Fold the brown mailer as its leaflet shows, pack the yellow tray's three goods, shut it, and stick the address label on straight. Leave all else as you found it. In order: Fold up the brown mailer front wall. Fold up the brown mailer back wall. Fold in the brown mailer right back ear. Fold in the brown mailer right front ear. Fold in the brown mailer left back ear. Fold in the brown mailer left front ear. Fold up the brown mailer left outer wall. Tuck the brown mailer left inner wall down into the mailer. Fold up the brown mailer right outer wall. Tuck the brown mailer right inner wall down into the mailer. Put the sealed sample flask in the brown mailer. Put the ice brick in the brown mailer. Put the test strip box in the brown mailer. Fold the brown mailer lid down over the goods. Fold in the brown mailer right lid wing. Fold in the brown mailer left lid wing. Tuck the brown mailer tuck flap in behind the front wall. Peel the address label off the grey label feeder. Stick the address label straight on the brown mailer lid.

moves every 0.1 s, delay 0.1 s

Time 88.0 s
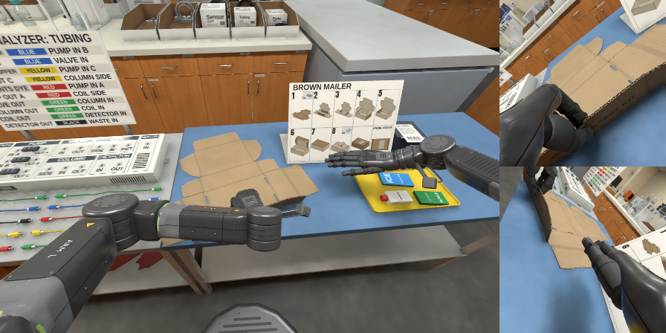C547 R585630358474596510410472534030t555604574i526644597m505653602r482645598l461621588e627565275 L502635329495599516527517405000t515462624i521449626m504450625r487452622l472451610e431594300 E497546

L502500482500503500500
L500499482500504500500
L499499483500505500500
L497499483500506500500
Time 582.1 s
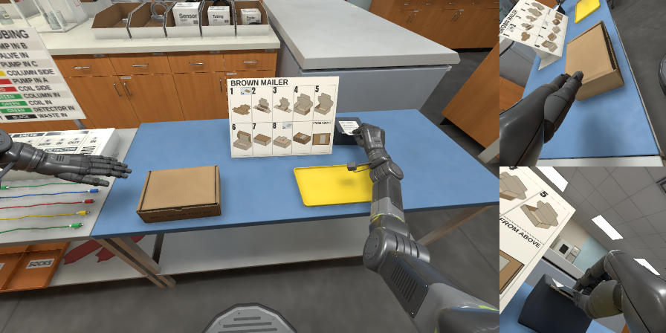C547 R606624413501548588500412548000t516540624i522551626m504551624r488550621l472549609e578611290 L387619338500600501410501457030t555396575i527357596m504347602r482355598l460377585e366553256 E497546

R501494497
R500493496
R500493496
R500493496i498490496m500498500r500501500
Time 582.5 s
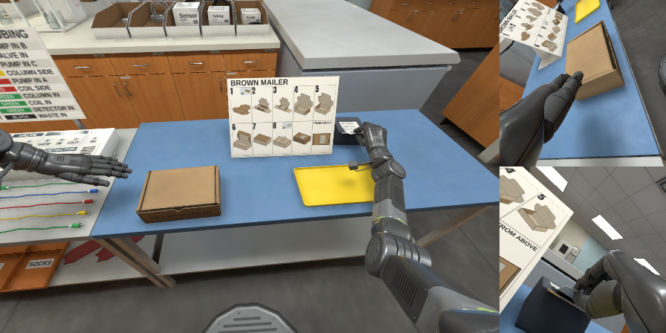C547 R606622412501548588500412548000t516540623i522550626m504552624r488549621l472549609e578612287 L387619338500600501410501457030t555396575i527357596m504347602r482355598l460377585e366553256 E497546

R501493496
R500494497
R500495498
Re504500498
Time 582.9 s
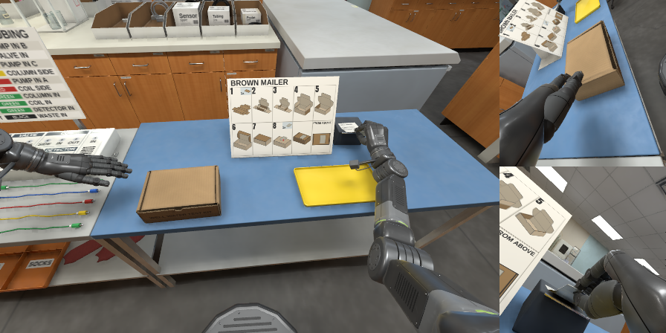C547 R606620411500548588500412548000t515540623i522550625m504552625r488550621l472549609e579613286 L387619338500600501410501457030t555396575i527357596m504347602r482355598l460377585e366553256 E497546

hold
hold
R501491497
R501481495
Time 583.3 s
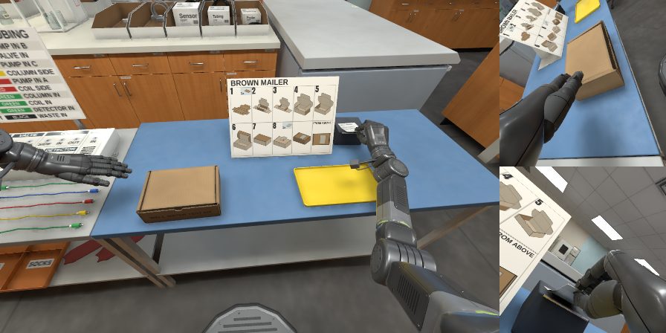C547 R606620411501548588500412548000t515540623i522550625m504552625r488550621l472549609e581613285 L387619338500600501410501457030t555396575i527357596m504347602r482355598l460377585e366553256 E497546

R501469489
R500463484
R499464477501500500500e558487466
R497467474502499500500e574468464
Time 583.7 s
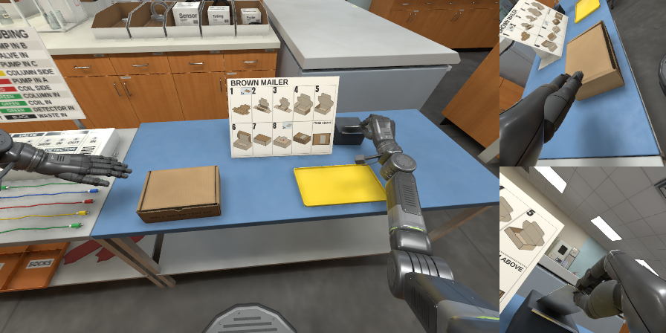C547 R606608406501548588500412548000t515540623i522550625m504552625r488550621l472549609e596612275 L387619338500600501410501457030t555396575i527357596m504347602r482355598l460377585e366553256 E497546

R495475468e574456464
R492480463502499501500e559457465
R487487460e540468467
R480490461501499501500t503511496m501497498
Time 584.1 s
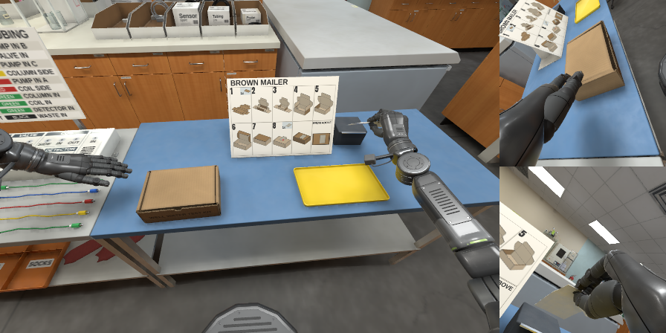C547 R603599394501546589500411546000t515540623i522550625m504552625r488550621l472549609e620596262 L387619338500600501410501457030t555396575i527357596m504347602r482355598l460377585e366553256 E497546

R475493463501498500500
R471495465
R469496469501498500500
R465498472
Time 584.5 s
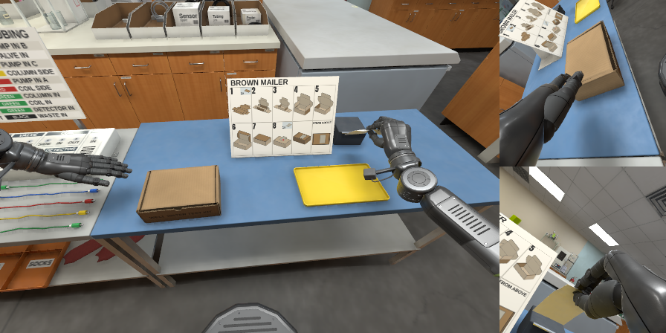C547 R593597379499545589499411545000t516540623i522550625m504552624r488550621l472549609e626590253 L387618338500600501410501457030t555396575i527357596m504347602r482355598l460377585e366553256 E497546

R463499477501498500500
R460499480
R459499483
R457498484500499500500
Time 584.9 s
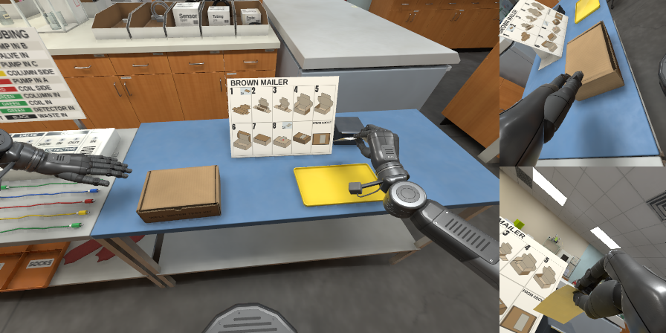C547 R578596370497544590498410544000t516540623i522550625m504552624r488550621l472549609e625592252 L387618338500600501410501457030t555396575i527357596m504347602r482355598l460377585e366553256 E497546

R457499486500498500500
R456499486
R457499488
R456499490500499500500
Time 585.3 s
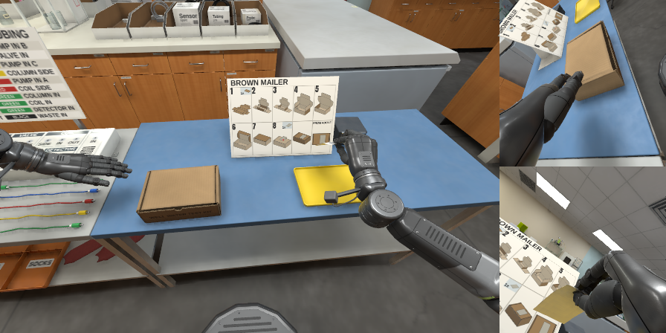C547 R561596364496544589498410544000t516540623i522550625m504552624r488550621l472549609e620599256 L387619338500600501410501457030t555396575i527357596m504347602r482355598l460377585e366553256 E497546

R457499491500498500500
R456500490e472525511
R456500488
R456499489500499500500
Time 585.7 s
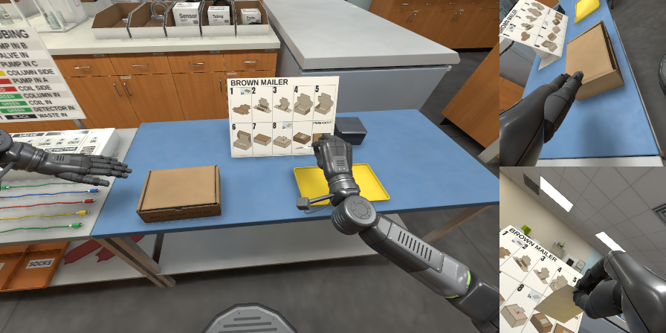C547 R546596361495545589497410544000t516540623i522550625m504552624r488550621l472549609e612606259 L387619338500600501410501457030t555396575i527357596m504347602r482355598l460377585e366553256 E497546

R457498490
R457498490500498500500
R456498489t504511496m500497499r500501500
R456499489
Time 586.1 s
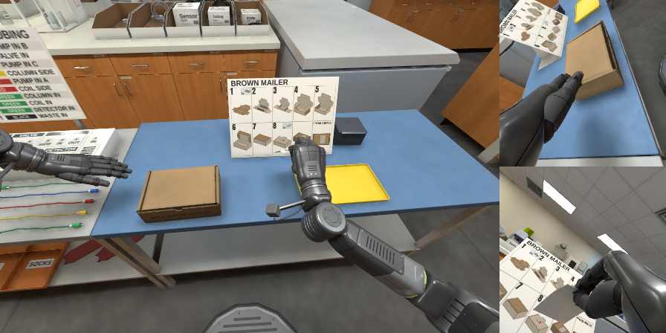C547 R527596356494545589496410544000t516540623i522550625m504552624r488550621l472549609e596617265 L387619338500600501410501457030t555396575i527357596m504347602r482355598l460377585e367553257 E497546

R456499490500499501500
R457499491
R457500491500498500500
R457500491
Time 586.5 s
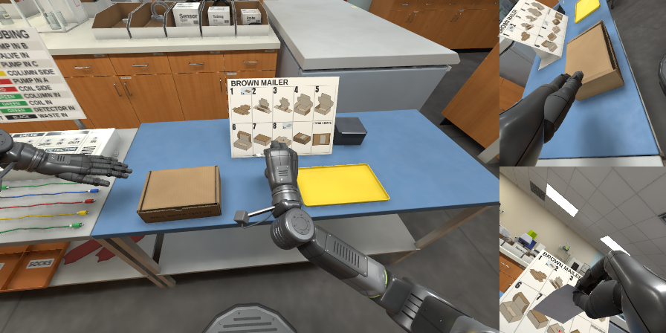C547 R509596352492544589496410544000t516540623i522550625m504552625r488551621l472549609e581623268 L387619338500600501410501457030t555396575i527357596m504347602r482355598l460377585e367553257 E497546

R458500491
R458500491500499501500
R457501491
R456501492500498500500
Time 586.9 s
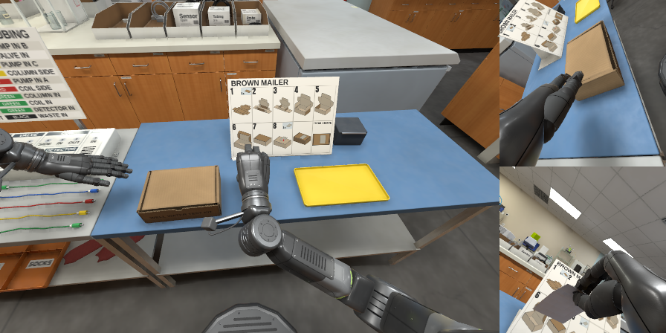C547 R494596349491544589495410544000t516540623i522550625m504552625r488551621l472549609e569625270 L387619338500600501410501457030t555396575i527357596m504347602r482355598l460377585e367553257 E497546

R456501491
R457501490
R457501490500499500500e463496507
R457500491e468489518
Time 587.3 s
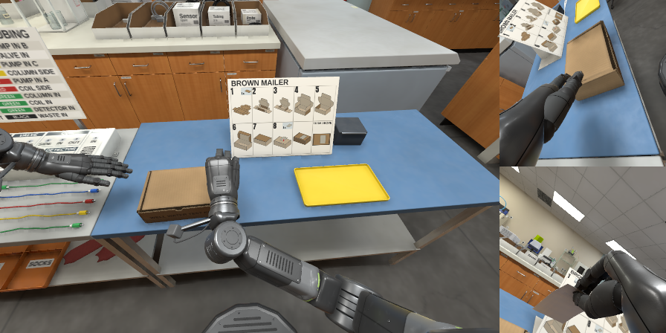C547 R474597345490544589494410544000t516540623i522550625m504552625r488551621l472549609e550626271 L388619338500600501410501457030t555396575i527357596m504347602r482355598l460377585e367553257 E497546

R456502491e470484525
R457503492e469481525
R463504493e472481521
R470503494e476483518
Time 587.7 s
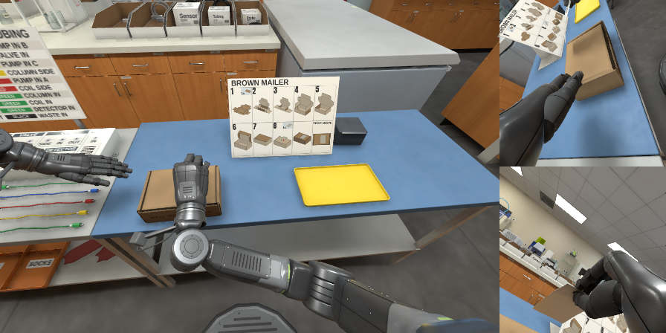C547 R457598342490544589494410544000t516540623i522550625m504552625r488551621l472549609e539619280 L388619338500600501410501457030t555396575i527357596m504347602r482355598l460377585e367553256 E497546

R481501496e484488512
Re492494505
hold
hold
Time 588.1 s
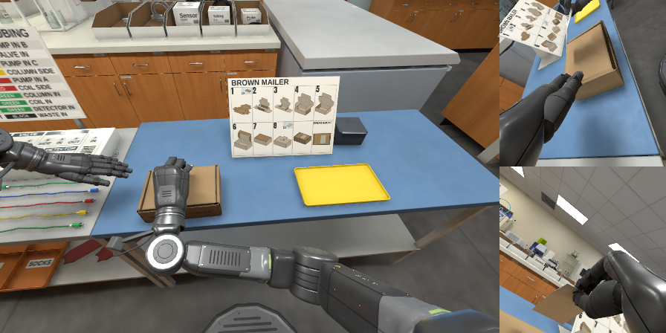C547 R450599341490544589494410544000t516540623i522550625m504552625r488551621l472549609e535616283 L388619338500600501410501457030t555396575i527357596m504347602r482355598l460377585e367553256 E497546

hold
R501501500e499498503 L504500501500501500500
R500502501500501500500e498496506 L508501504
R501504503e498494507 L513502506500502500500
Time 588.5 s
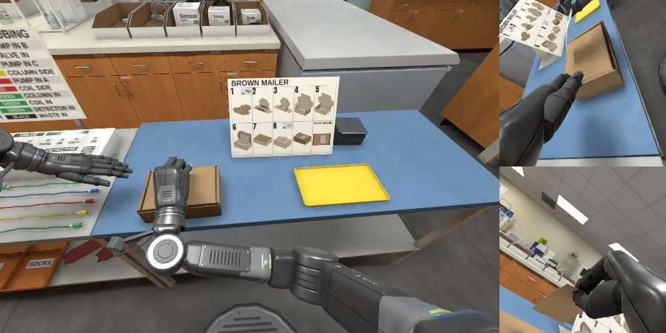C547 R450599341489544589494410544000t516540623i522550625m504552625r488551621l472549609e535615284 L388619339501600501409501458030t555396575i527357596m504347602r482355598l460377585e367553257 E497546

R501504504500502500500e497494507 L517503508500503500500
R501505505500502501500e497493507 L518503508500504500500
R501505505500503500500e495494507 L518504509500504500500
R501504504500502500500e495493506 L518504509500503500500
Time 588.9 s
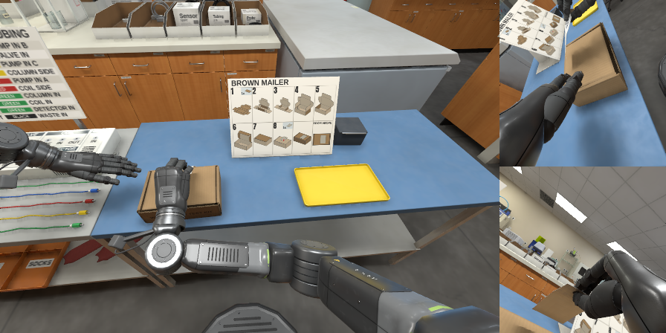C547 R450602343492544589496410544000t516540623i522550625m504552625r488551621l472549609e534613287 L394621342501600501408501462030t555396575i527357596m504347602r482355598l460377585e369554262 E497546

R501505504500502500500e496494506 L518505510500503500500
R501504504500502500500e495493506 L518504510500503500500
R501505504500503500500e494494505 L518504510500504500500
R501505504e495494505 L518503509500504500500
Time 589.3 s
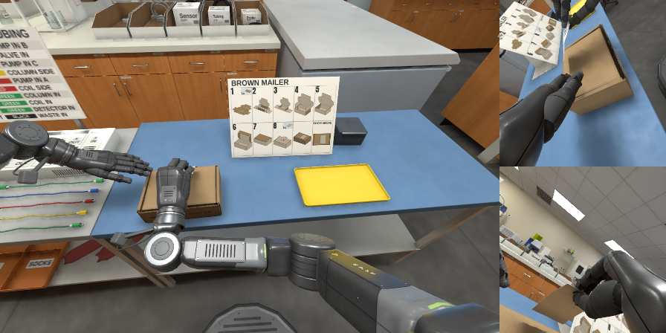C547 R450604344495544590497410544000t516540623i522550625m504552625r488551621l472549609e533610289 L401623346501600500406501466030t555396575i527357596m504347602r482355598l460377585e372555268 E497546

R501505504500502500500e496494505 L517503508501504500500
R502504504500502500500e496495503 L514502507
R501503502t502510496 L511501505500502500500
hold
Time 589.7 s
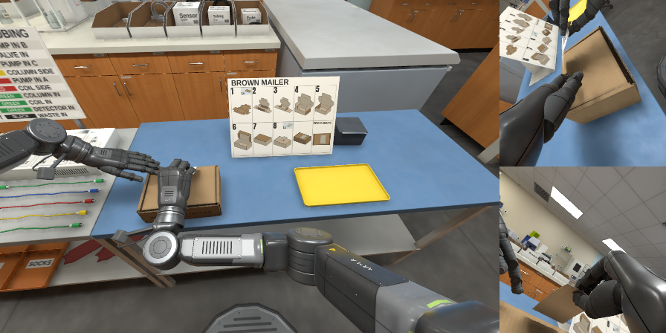C547 R450606346497544590498410544000t516540623i522550625m504552625r488551621l472549609e532609290 L406624349501600501405501470030t555396575i527357596m504347602r482355598l460377585e373556271 E497546

L503499500
hold
hold
hold
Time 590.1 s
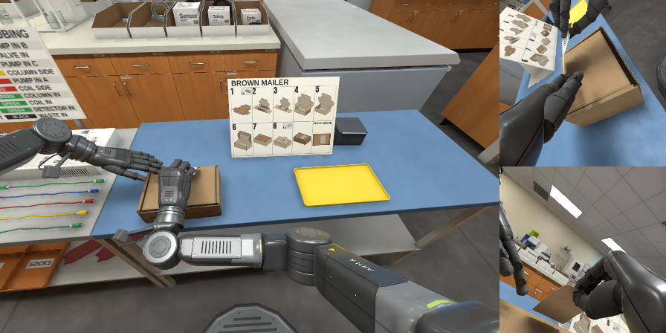C547 R450607346497544590498410544000t516540623i522549625m504552624r488551621l472549609e532609290 L408625350501600500404501471030t555396575i527357596m504347602r482355598l460377585e374556273 E497546

hold
hold
L502498499
hold
L502498499
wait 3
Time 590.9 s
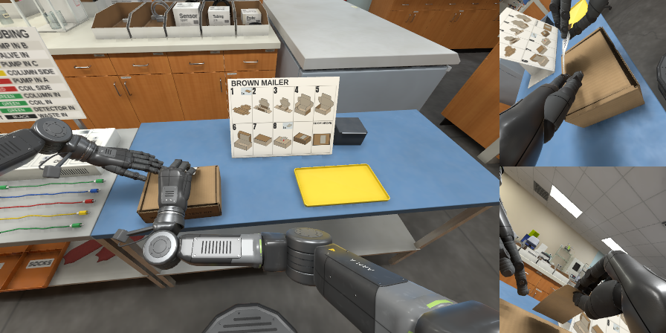C547 R450607346497544590498410544000t516540623i522549625m504552624r488551621l472549609e532609290 L408625350501600500404501471030t555396575i527357596m504347602r482355598l460377585e374556273 E497546

R500501499500501500500
R500504498
R500506497
R500506498
R500505498
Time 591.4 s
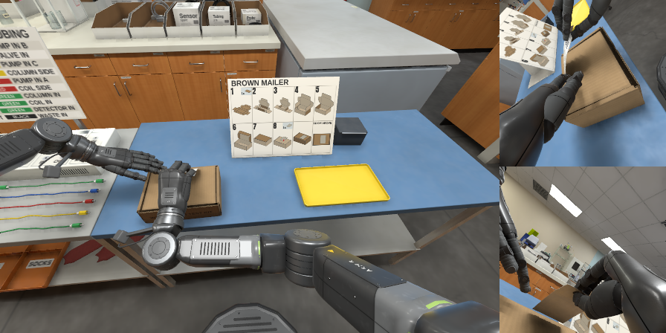C547 R450608346498545590498410545000t516540623i522549625m504552624r488551621l472549609e531609289 L408625350501600500404501471030t555396575i527357596m504347602r482355598l460377585e374556273 E497546

R501503498
R501503497
R502504496 L502498500
R502505494 L504498500
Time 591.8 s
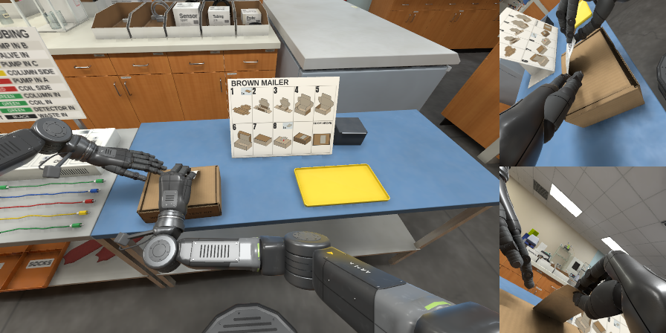C547 R450610346498545590499410545000t516540623i522549625m504552624r488551621l472549609e531610289 L408625350501600500404501471030t555396575i527357596m504347602r482355598l460377585e374556273 E497546

R502506493499500500500 L508497500
R501507493 L515498500
R502509493498500500500 L521500500
R502509494 L525502501
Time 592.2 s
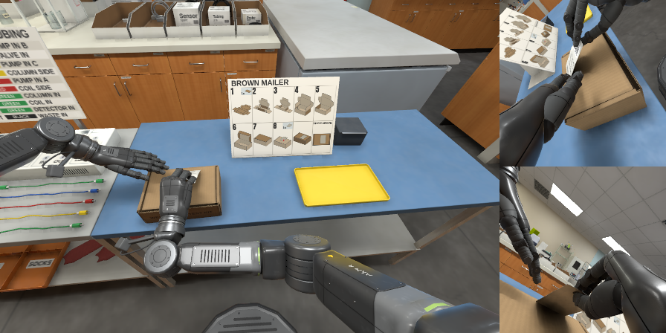C547 R450613343498545589498411545000t516540623i522549625m504552624r488551621l472549609e531611287 L410624350501600500404501471030t555396575i527357596m504347602r482355598l460377585e375556273 E497546

R502508494 L525503501
R502508495499500500500 L523505501
R501508495 L519506500
R501506497499500500500 L512504499
